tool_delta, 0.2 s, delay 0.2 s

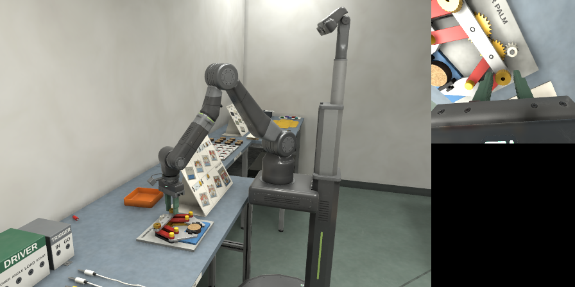R -176 583 1228, 1 100 0, -72 1 70, 36. Base. Camera 644, 0 24 97, 100 0 0

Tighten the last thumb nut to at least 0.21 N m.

R500500501500500500464 B500500500
